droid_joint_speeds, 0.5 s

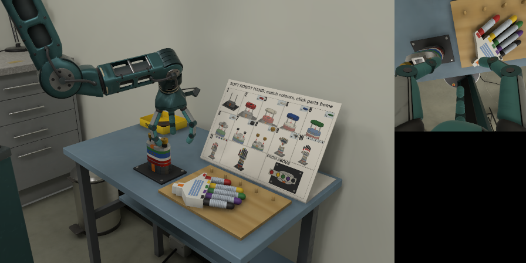R joints 43 9 88 36 -81 109, 406 -218 162, 1 -5 -100, -89 -46 1, 83, tips 0 -51 152, 43 25 152, -43 25 152. Torso joints 830. Base. Camera -506 -655 590, 86 34 -38, 37 -93 -1

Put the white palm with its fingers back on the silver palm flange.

[0.41, 0.11, -0.44, 0.05, -0.09, -0.79, 0.38, 0.000, 0.000, 0.000, 0.000, 0.000, 0.000, 0.000, 0.000, 0.000, 0.000, 0.000, 0.000, 0.000]
